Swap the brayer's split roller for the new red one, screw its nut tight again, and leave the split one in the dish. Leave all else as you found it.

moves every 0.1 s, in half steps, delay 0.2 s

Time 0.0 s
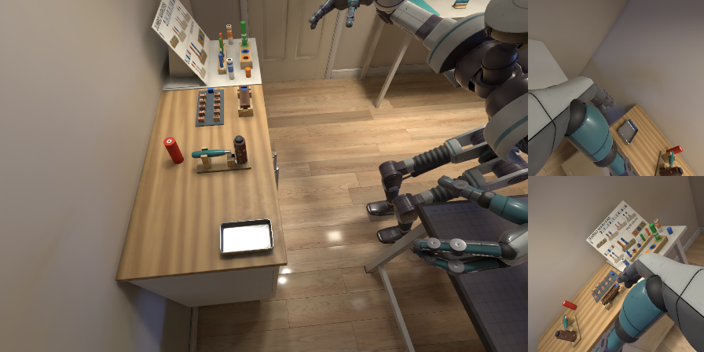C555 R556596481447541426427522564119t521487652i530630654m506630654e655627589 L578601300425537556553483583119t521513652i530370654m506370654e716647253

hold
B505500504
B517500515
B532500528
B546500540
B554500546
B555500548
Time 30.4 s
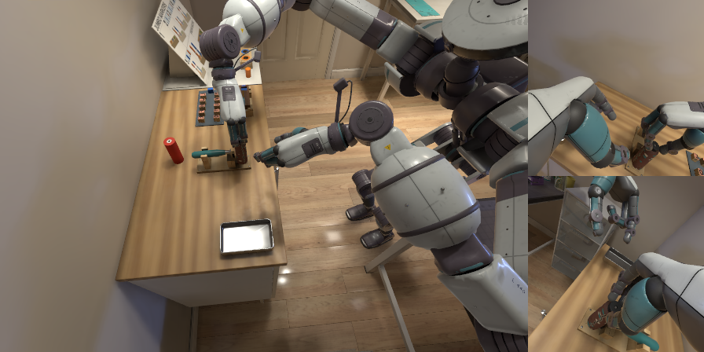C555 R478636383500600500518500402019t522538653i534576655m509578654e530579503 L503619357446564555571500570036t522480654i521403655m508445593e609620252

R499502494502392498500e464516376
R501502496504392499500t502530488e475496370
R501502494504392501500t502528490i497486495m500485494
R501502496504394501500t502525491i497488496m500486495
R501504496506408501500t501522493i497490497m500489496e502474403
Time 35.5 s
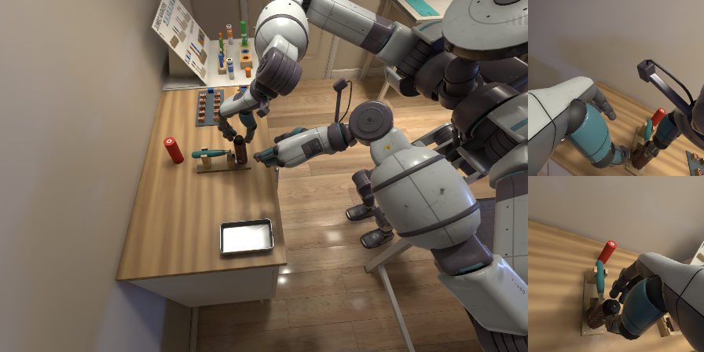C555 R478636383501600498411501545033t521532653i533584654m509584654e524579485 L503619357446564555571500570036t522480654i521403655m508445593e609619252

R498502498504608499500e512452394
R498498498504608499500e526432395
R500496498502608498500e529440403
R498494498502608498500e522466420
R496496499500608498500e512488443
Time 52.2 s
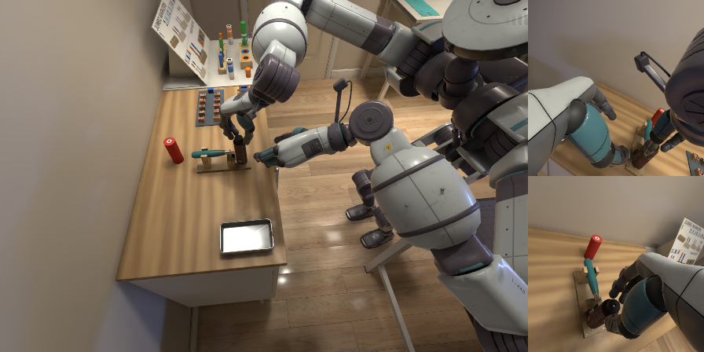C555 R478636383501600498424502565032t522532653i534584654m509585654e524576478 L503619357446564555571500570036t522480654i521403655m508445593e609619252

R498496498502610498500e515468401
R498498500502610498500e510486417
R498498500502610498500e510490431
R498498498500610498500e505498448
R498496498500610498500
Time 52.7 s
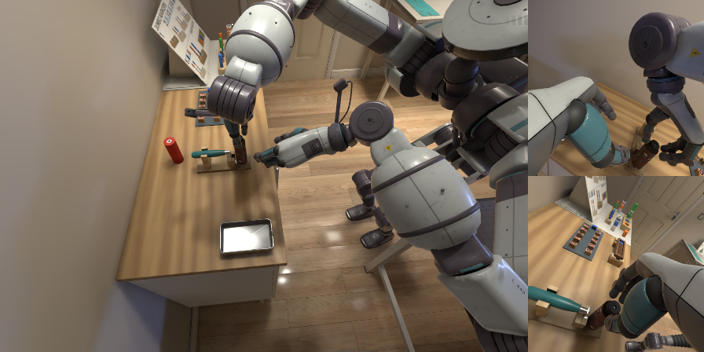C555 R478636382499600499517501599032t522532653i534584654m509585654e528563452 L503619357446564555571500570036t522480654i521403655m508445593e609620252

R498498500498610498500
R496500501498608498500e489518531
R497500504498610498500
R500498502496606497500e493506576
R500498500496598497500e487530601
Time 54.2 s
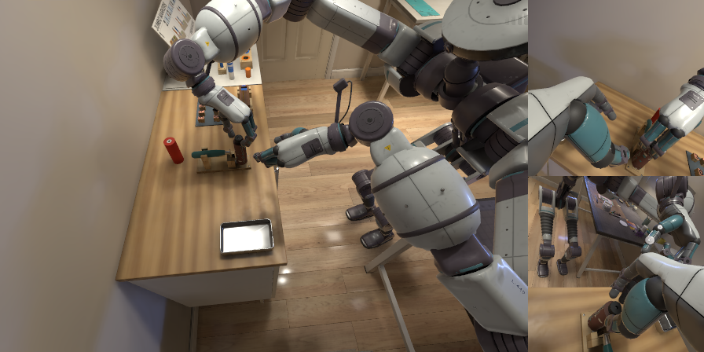C555 R478635383500600500588500452032t522532653i534584654m509585654e524573473 L503619357446564555571500570036t522480654i521403655m508445593e609620252

R500500498500492500500i500496500m500496500
R500502498500482500500t500502500i500496500m500496500
R500502500500470500500t499499500i500496500
R500502500500446500500t500508498i499497499m500498499
R500500498502424502500t502526491i498490496m499491495
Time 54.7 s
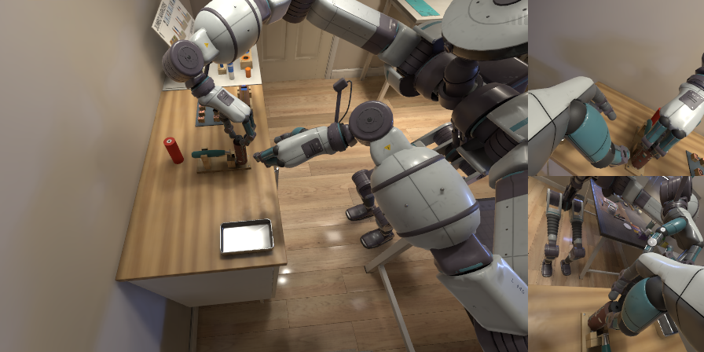C555 R478635383500600500591500460021t522537653i534579654m509579654e523574471 L503619357446564555571500570036t522480654i521403655m508445593e609620252

R501500496502414500500t505541482i497483493m499483492e495504420
R501500496502412500500t505543480i497481492m499480490e503492425
R503500496502410502500i497480492m499479490e523450425
R504500499504408503500t504540481e537424427
R504500499504406503500t503539482m499480491e535432447
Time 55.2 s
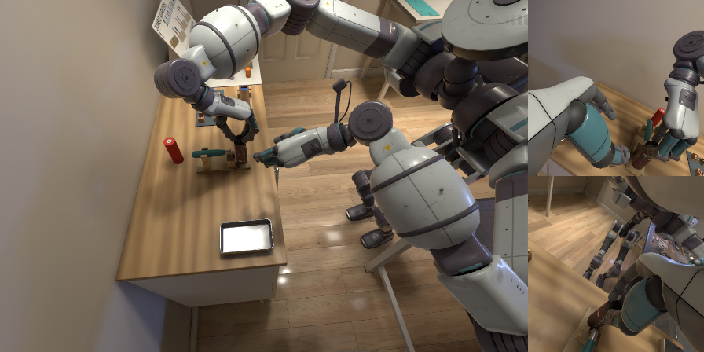C555 R477636382501600499597500525014t523542652i533576653m509577653e522576456 L503619357446564555571500570036t522480654i521403655m508445593e609620252

R502500498502400502500t503536484i498482494m499482492
R502500500502394502500t502534485i498484494m499483492e520460503
R502502502502390502500t501531487i498485495m499484493
R502502502502390502500t501528489i497487495m500486494e519460542
R502502502502390502500t501526490i498488496m501487495
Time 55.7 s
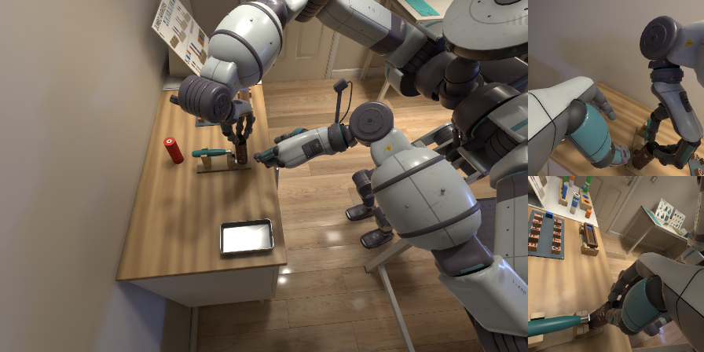C555 R478635382501600499540500591013t523542652i534575653m508577653e529561446 L503619357446564555571500570036t522480654i521403655m508445593e609619252

R504502503500390502500t501525491i498489496
R504502503498390502500t500524491m500488495e498506607
R502504502498388502500t500523492i498490497e483546627
R501504504498388502500e477578638
R501504504498390502500e480598643
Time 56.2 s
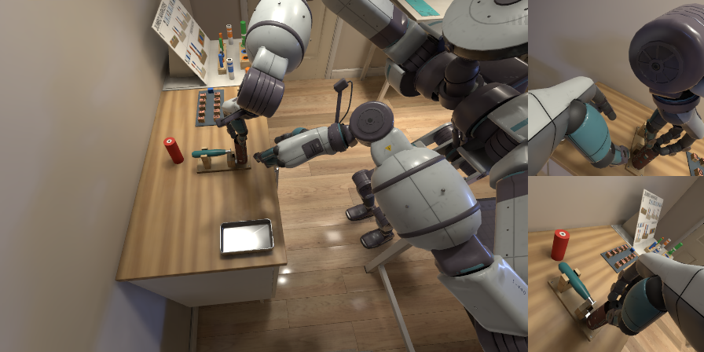C555 R478635382501600501443500582014t523542652i534575653m509577654e532555464 L503619357446564555572500570036t522480654i521403655m508445593e609620252

R499504504496390499500
R499502504496392499500
R499502504496398499500
R499502504496404499500
R498502502496412499500e513546565
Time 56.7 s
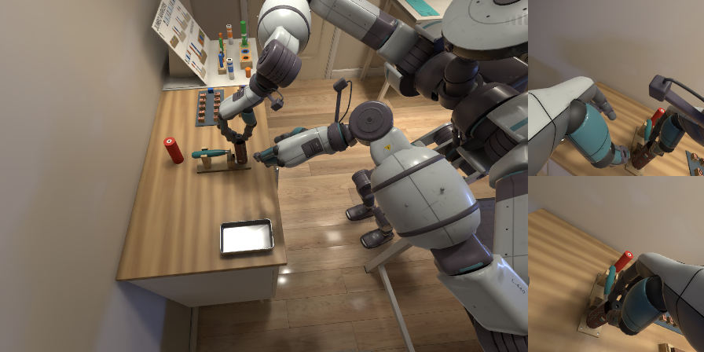C555 R478635383500600502400500494014t522541652i534575654m508577654e529574497 L503619357446564555571500570036t522480654i521403655m508445593e609620252

R496502501496418499500
R496502501496430499500
R496502501494446499500
R498502500496464499500e499518508
hold
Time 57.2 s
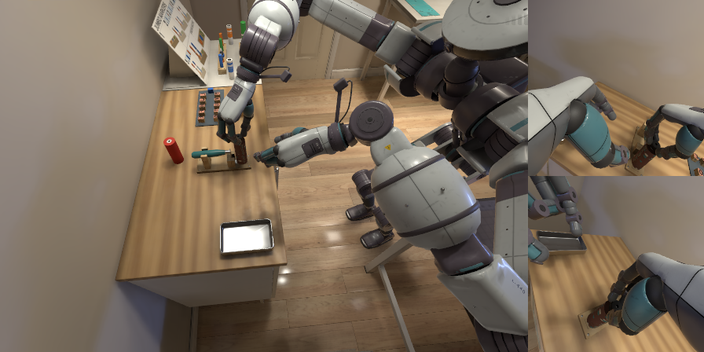C555 R478635383499600502434501425014t522541652i534575654m508577654e531586511 L503619357446564555571500570036t522480654i521403655m508445593e609620252

R498502500
R498502502498500498500
hold
hold
R498498500
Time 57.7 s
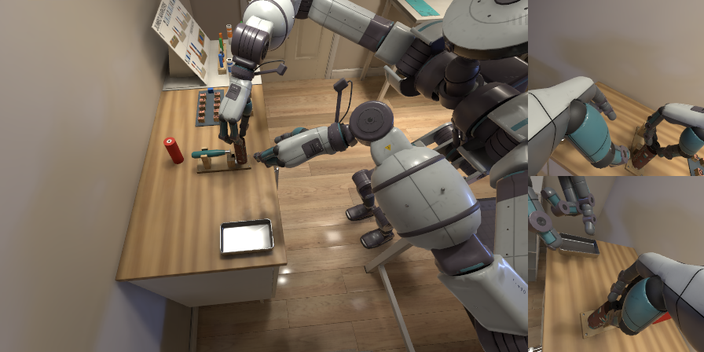C555 R478635383500600500447500415014t522541652i534575654m508577654e531588513 L503619357446564555571500570036t522480654i521403655m508445593e609619252

R498494500
R498486500
R498480500
R500484500t501520493i498492497m500490496
Rt500518494
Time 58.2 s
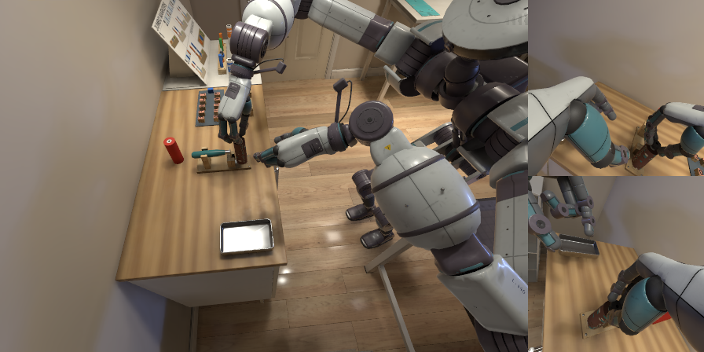C555 R478634383500600500447500415014t522541652i534575654m508577654e531588513 L503619357446564555571500570036t522480654i521403655m508445593e609619252

Rt500514496i498494498m500492497
Rt500515495m500491497
R500498502t501516495
R496484510496502501500
R490470521491504505500
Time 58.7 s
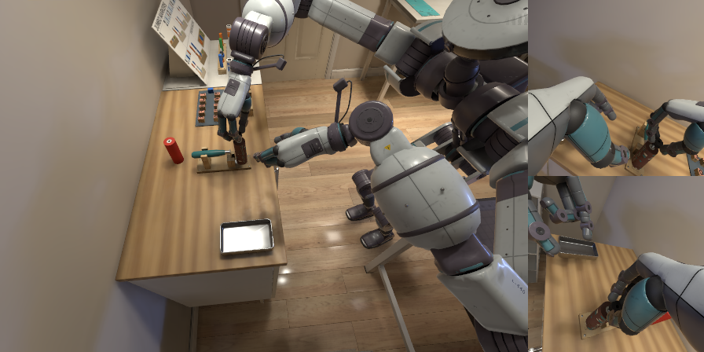C555 R478632383500600500447500416015t521541653i533575654m508578654e531588513 L503619357446564555571500570036t522480654i521403655m508445593e609619252

R480472543482506509500m500490496
R471482562473508514500
R465490575467510515500t502518494i498492497e551544592
R465494577465512514500t502521493i498491497m500488495e558544591
R465492575465512514500t502524491i498490496m500487494e557544581
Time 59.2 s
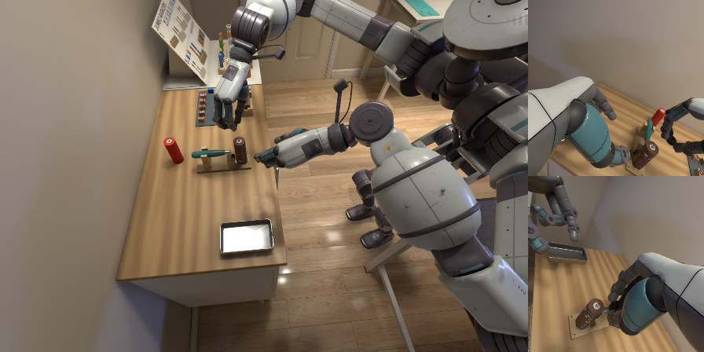C555 R473626391493599487443486419015t521541652i533575654m508578654e537592524 L503619357446564555571500570036t522480654i521403655m508445593e609619252

R465492573467510515500t503526491i498489496m500486494 L500502502
R465494573467510515500 L491516517498492500500
R463494573467512517500t503527490i498488496m500485494 L482532535498484498500
R463496573467512515500t503526490i498489496 L472550560500476498500e413510556
R466498567469510515500t503525491m499486494 L463562573500472500500e396514578
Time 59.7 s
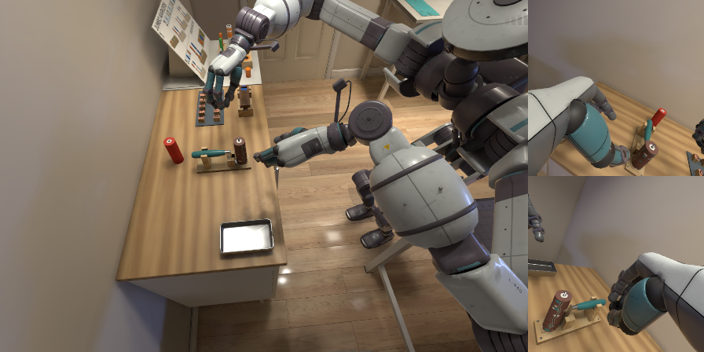C555 R463623410477589460440455434014t521541652i533575653m509578654e552604545 L502620358445564553570500571036t522480654i521403655m508445593e606620253

R473496554474508512500t503524491 L459564572498472500500e397520584
R480498537482506509500 L459562564498476500500e411524580
R489498516491504505500t502520493i498491497m500488495 L459554550498484500500
Rt502517494i499493497m500489495 L460548534
R500500500t501514495i499494498m500491496 L461542524
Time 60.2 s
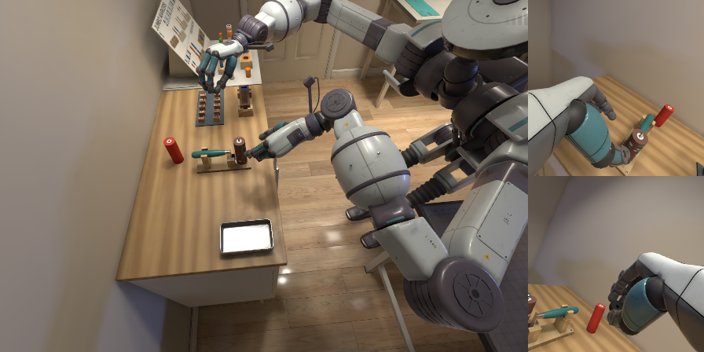C555 R455622425464573442442434453014t521542652i533575653m508578654e563611555 L492634374435565540553500585036t522480654i521403655m508445593e583625272

Rt501515495 L462538522e480518525
Rt502518494i498492498m500490496 L466534521e482512523
Rt502522493i498491497m500488495 L473530518e484510522
Ri498490497 L484518509
hold
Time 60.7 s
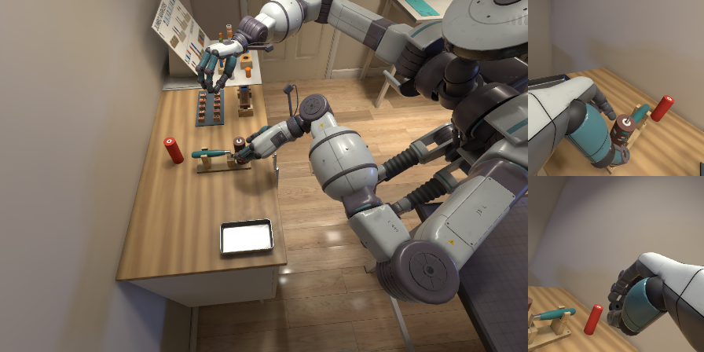C555 R454622426463572441442433454015t521541652i533575653m508578654e564611555 L482646382434565538550500587036t522480654i521403655m508445593e574630281

Rt502521493i498491497 L500498500
hold
Rt502519493i498492497m500489495
R500502500
Rt501518494i499492497
